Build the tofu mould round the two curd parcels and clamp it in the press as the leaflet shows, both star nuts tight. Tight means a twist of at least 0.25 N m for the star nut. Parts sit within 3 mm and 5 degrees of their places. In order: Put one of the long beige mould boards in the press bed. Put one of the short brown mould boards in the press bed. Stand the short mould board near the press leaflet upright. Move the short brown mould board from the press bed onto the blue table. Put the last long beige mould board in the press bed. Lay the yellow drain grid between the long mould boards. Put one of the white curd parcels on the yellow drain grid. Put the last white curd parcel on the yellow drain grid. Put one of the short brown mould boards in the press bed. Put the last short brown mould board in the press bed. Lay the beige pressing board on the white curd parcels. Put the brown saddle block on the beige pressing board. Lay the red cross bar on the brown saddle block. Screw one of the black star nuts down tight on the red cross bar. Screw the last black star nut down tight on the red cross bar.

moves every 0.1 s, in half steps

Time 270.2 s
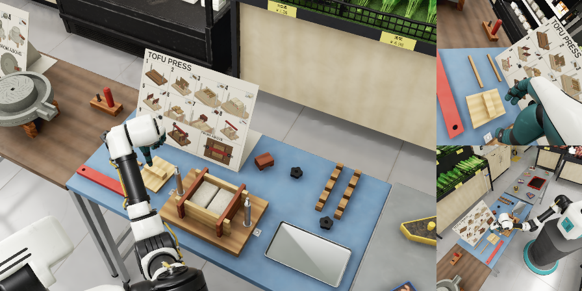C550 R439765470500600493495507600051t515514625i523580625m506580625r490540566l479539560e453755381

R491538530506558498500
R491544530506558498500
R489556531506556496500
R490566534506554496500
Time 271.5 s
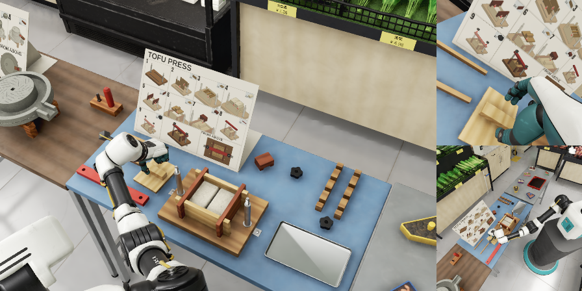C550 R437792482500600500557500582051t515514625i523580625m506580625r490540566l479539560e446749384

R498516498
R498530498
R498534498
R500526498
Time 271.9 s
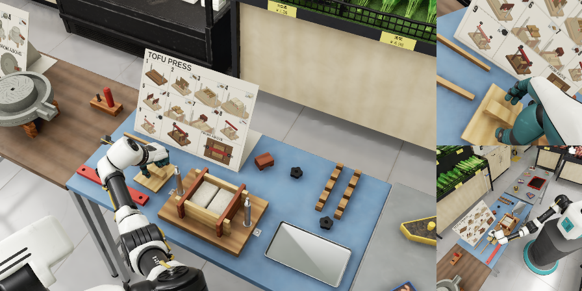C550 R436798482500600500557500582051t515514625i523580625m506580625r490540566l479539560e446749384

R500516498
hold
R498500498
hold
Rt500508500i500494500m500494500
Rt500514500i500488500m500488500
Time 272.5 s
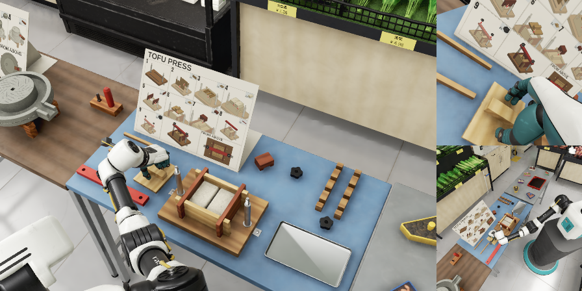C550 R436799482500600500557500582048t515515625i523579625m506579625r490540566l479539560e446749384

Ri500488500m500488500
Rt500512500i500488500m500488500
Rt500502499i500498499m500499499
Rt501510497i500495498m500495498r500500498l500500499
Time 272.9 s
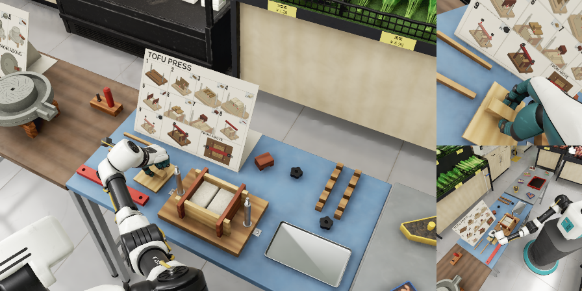C550 R436799482500600500557500582022t515529625i524566626m506566626r490540566l479539560e446749384

Rt502520493i499491497m500492496r500500497l500500497
Rt503526490i498487496m499487495l501500497
Rr500500497
R498496498i498487496m499488495r500500497l501501497
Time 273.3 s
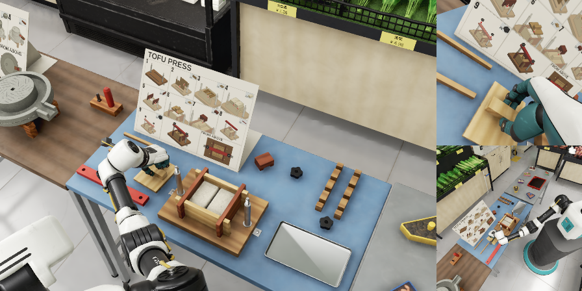C550 R436799482500600500557500582018t515532623i523565625m506565624r490540563l479539557e446749384

R498492500
R498476500i499486496r500500497
R498454500m500488495r500500497l500500498
R498424498
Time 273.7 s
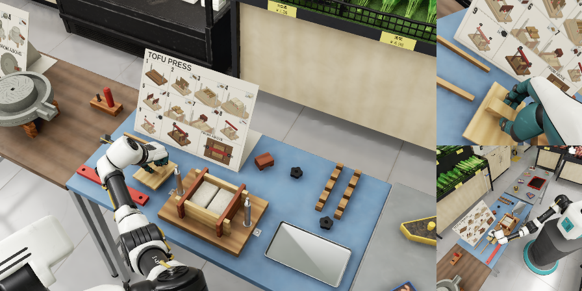C550 R436796482500600500557500582018t515532623i524565625m506565624r491540560l479540554e446749384

R502402498
R508386492500492500500t502524491i498487496r499501498l500501498
R515386485500482500500
R527398471502468500500
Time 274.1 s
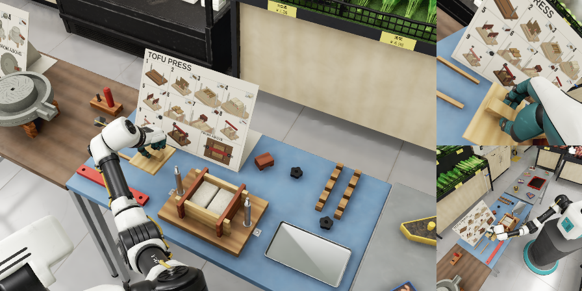C550 R438773481499600501552500586018t515531623i524565625m506565624r490541557l479541552e445748385

R538414462504456500500r500502499l500501499
R546430454504448502500
R550446454504444502500
R554460452504442502500
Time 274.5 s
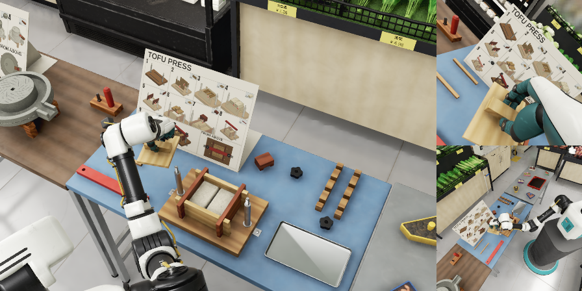C550 R445759474498600503524498597018t515531623i524565625m506565624r490542556l478542551e454755382

R554472450502442502500
R552480450502442504500
R548490452502442504500
R544498456502446504500
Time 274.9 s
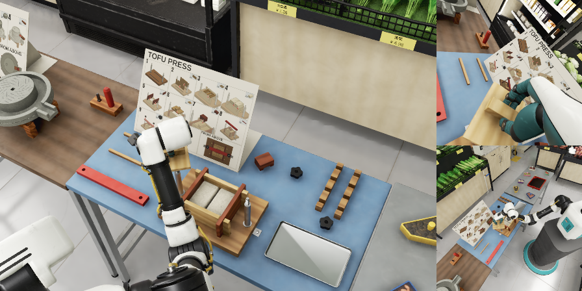C550 R457753463494600504477494597018t515531623i524565625m506565624r490542556l478542551e477760381

R540506464500454504500
R529512473500466504500
R517514483500478504500
R506512490498488502500
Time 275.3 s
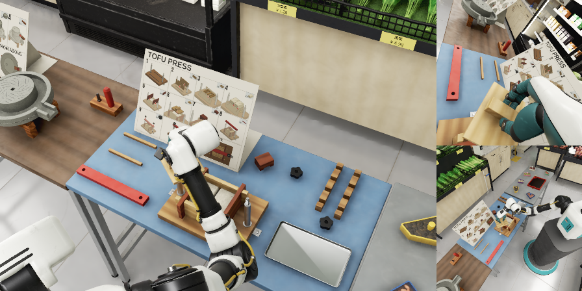C550 R464755457492600503453493588018t515531623i524565625m506565624r490542556l478542551e501759377

hold
hold
hold
hold
B498497503
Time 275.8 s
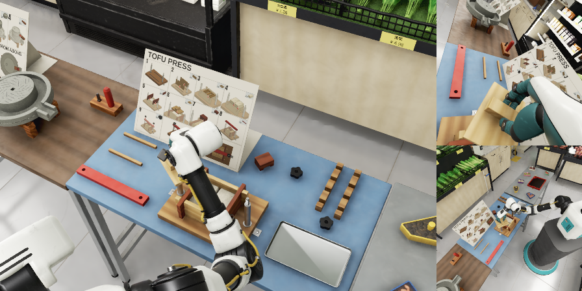C550 R464756457491600502451494587018t515531623i524565625m506565624r490542556l478542551e502759376

B493491508
B488483514
B483476519
B479471523
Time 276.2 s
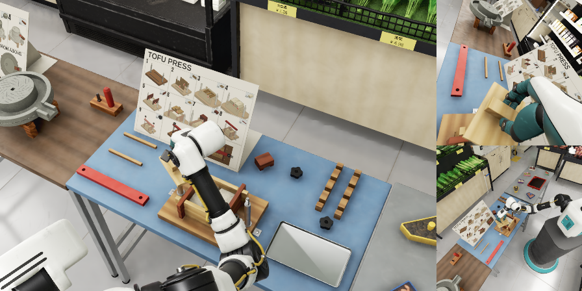C550 R466756456492600502448494585018t515531623i524565625m506565624r490542556l478542551e508759377

B477467526
B476466528
B476466528
B478468526
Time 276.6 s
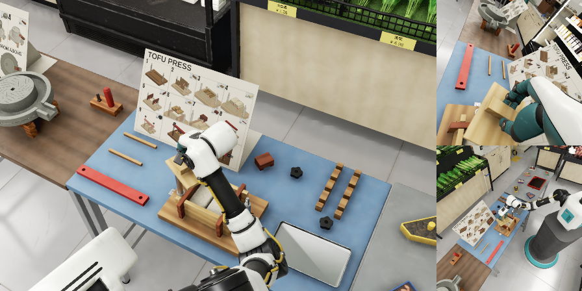C550 R471756453491600501442494581018t515531623i524565625m506565624r490542556l478542551e519759378

B481472523
B484478519
B489485512
B495493506
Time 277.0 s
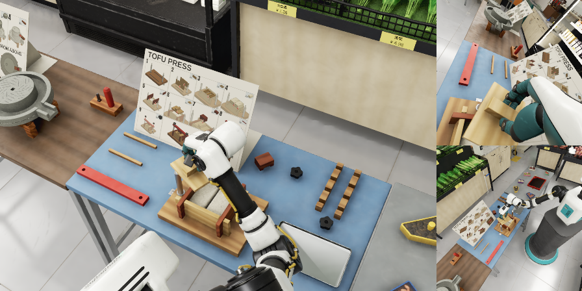C550 R475756452491600501438494578018t515531623i524565625m506565624r490542556l478542551e526759379

hold
R496500500500500500500
hold
hold
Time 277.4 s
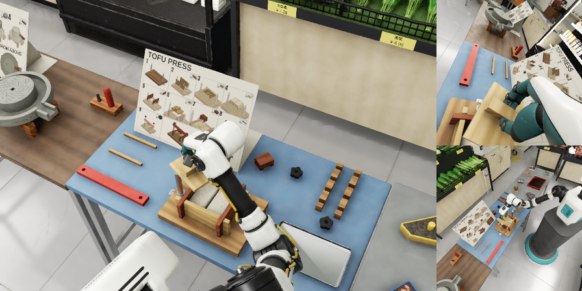C550 R474755452491600501437494577018t515531623i524565625m506565624r490542556l478542551e526759380

hold
hold
hold
R504506494500494500500
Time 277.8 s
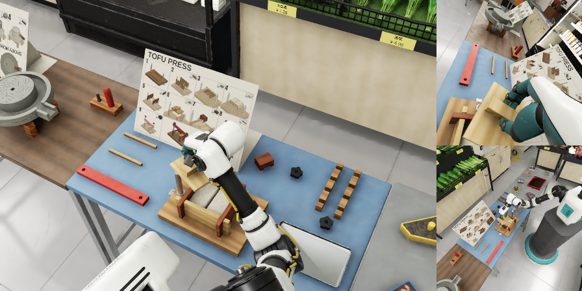C550 R475756452491600501437494577018t515531623i524565625m506565624r490542556l478542551e527759380

R515516489500484502500t503523492i498486496m499487495
R529532483500470502500
R537544478500460504500
R537552476500460504500
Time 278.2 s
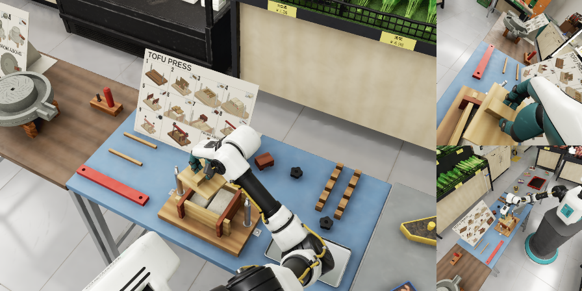C550 R481763448490599498421493561018t515530624i524564625m505564624r490542556l478542551e543754377

R531554477500464504500
R517546485500476502500
R506534492500490502500
R500518496
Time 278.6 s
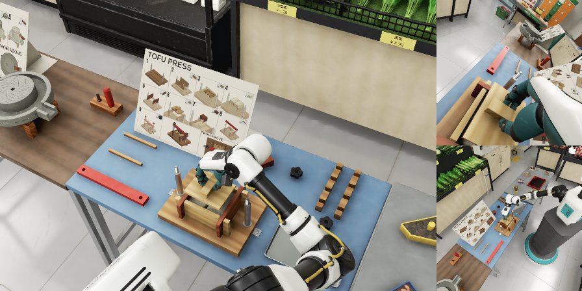C550 R484772446488599497414491550018t515530624i524564625m505564624r490542556l478542551e554750374

hold
hold
R500498496498498502500
R500496492494498504500
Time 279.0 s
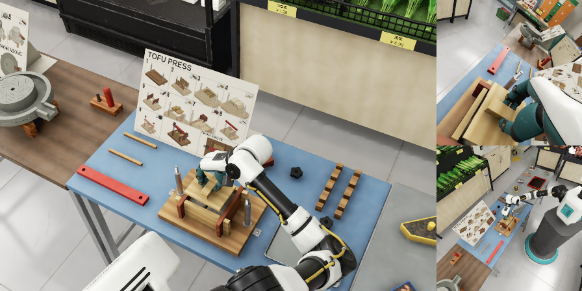C550 R484772445487599496413491549018t515530624i524564625m505564624r490542556l478542551e554749373

R502502494
R500510496
R498514498
R498514498
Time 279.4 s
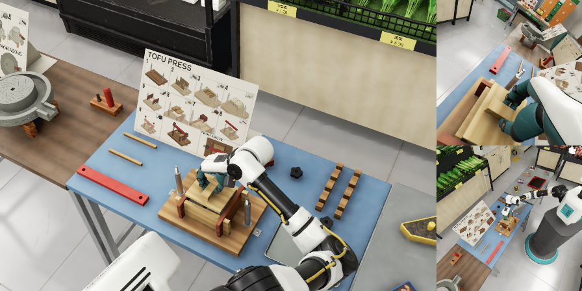C550 R484774445486599494413491549018t515530624i524564625m505564624r490542556l478542551e555749373

R502510500
R504506500
R506502500
R504504500500498498500
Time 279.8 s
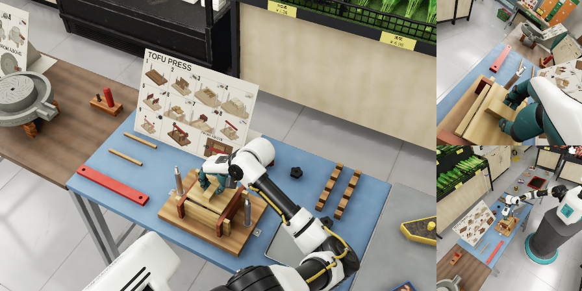C550 R485775445486599494413491549018t515530624i524564625m505564624r490542556l478542551e556749372

R498512498502500494500t502525491
R492518498502500490500
R490520496505500488500
R490518498505500486500
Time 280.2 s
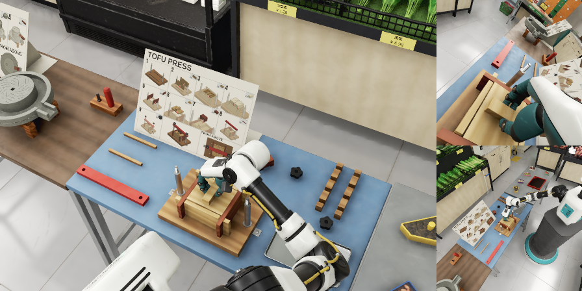C550 R485779445493600496413496549018t515530624i524564625m505564624r490542556l478542551e551753371

R492514498503500488500
R494508498502500492500
hold
R498500498
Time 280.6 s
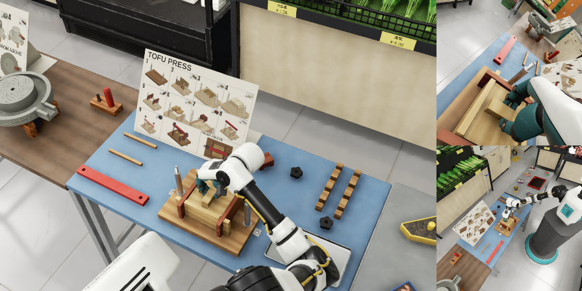C550 R484781445498600497413500549018t515530624i524564625m505564624r490542556l478542551e545757371

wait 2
R498500498t501513496i499494498m500494497
Rt500499500i500499500m500499500
Rt500498500i500502500m500502500
Rt500496500i500504500m500504500
Rt500490500i500511500m500511500r500499502l500499501
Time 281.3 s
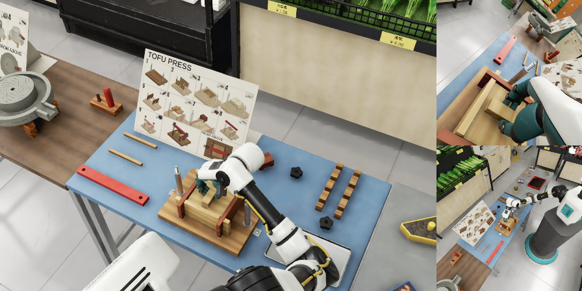C550 R484781445498600497413500549024t515527624i524566625m505566624r490542556l478542551e545757371

Rt500480500i500518500m500518501r500497503l500498505
Rt500484500m501514501r500498506l500499504
Rt500491500r500499504l501498504
Rr500500503l501499504
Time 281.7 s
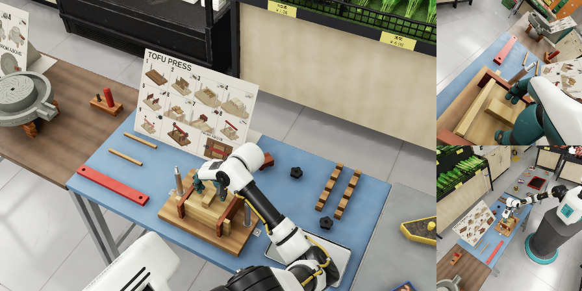C550 R484781445498600497413499549058t514510624i524583625m506582625r490540561l478540555e545757371

Rm500501500r500500502l501499504
Rr500500502
Rr500500502
R498488500r500500502l500500501
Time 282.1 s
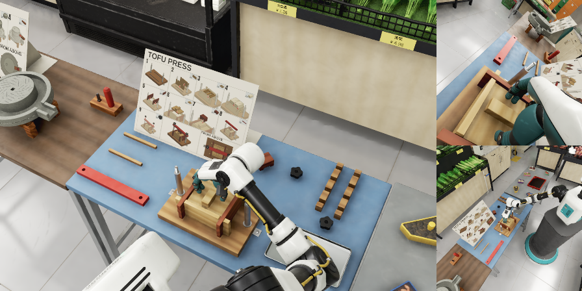C550 R484781445498600497413500549058t514510624i524584625m506583625r490540564l479539559e545757371

R498464498r500500502
R518454503500506500500
R555464513500514500500
R589482524500522498500
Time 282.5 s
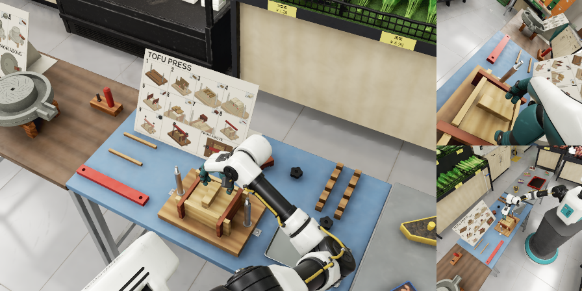C550 R489773446498600498415500553058t514510624i524584625m506583625r490540566l479539560e554750373

R606496537500528498500
R606508551502532500500
R599512569502534500500
R582516584502534498500
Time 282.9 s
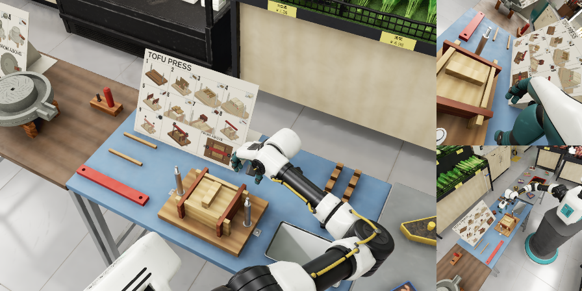C550 R513774459498600499431500572058t514510624i524584625m506583625r490540566l479539560e571731372

R567522599502534498500
R551534606502534498500
R537544608502532498500
R523554597502526496500
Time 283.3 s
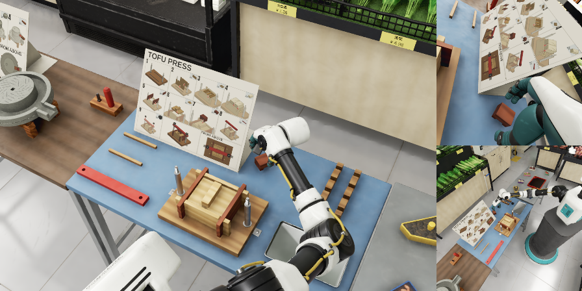C550 R524782481498600500450499586058t514510624i524584625m506583625r490540566l479539560e553743381

R514562581502520496500
R505560554500514496500
R499550528
R494532508
